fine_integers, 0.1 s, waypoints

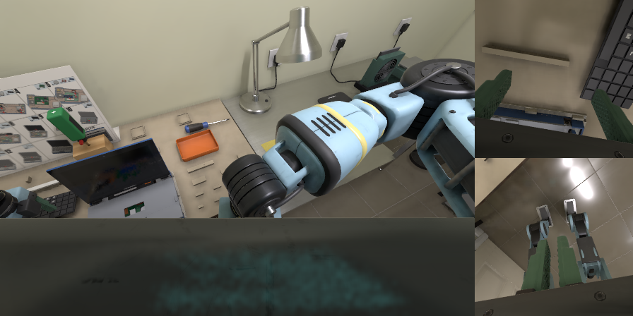R 227 -22 972, 0 0 -100, 0 -100 0, 11. L 255 530 889, 0 -1 -100, 93 37 -1, 96. Base. Head 0 54. Camera 105 0 1418, 58 0 -81, 0 -100 0
22697,-2216,97172,-31395,18,-74,1072,25514,52980,88873,17657,25983,-122,9597,0,0,0,-10,9491

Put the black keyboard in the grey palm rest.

22758,-2162,97148,-31399,15,-75,1072,30236,63705,88559,18103,25740,-3,9597,-62,12,3,-133,9494
